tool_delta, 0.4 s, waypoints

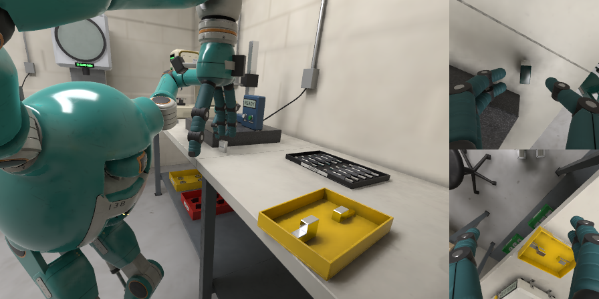R -14 88 372, 0 100 0, 33 0 94, 126, tips 0 -75 146, 12 74 147, -12 74 147. L 7 206 918, 7 100 -6, -65 0 -76, 57, tips 0 40 146, 12 -34 147, -12 -34 147. Camera 1165, 2 29 96, 100 -5 0

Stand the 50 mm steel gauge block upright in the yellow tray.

R500500500 L498501532500500501475t500486500i500511500m500511500
